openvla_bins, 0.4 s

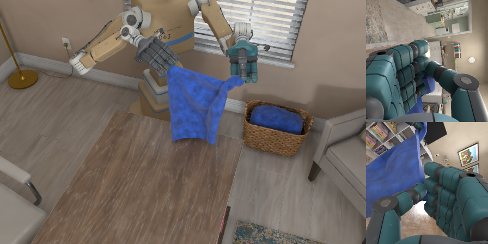R -64 -250 1527, 69 60 -39, -27 -29 -92, 0, tips 0 -14 180, 43 5 183, 14 5 183, -14 6 183, -43 5 183. L 251 -186 1442, -6 86 -51, -21 -51 -83, 0, tips 0 10 180, 43 -8 184, 14 -8 184, -14 -8 184, -43 -8 184. Camera 2145, 0 -68 -73

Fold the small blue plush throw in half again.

125 121 122 122 120 137 0 128 128 128 128 128 128 128 128 128 128 128 128 128 128 128 133 131 133 128 124 129 0 128 128 128 128 128 128 128 128 128 128 128 128 128 128 128
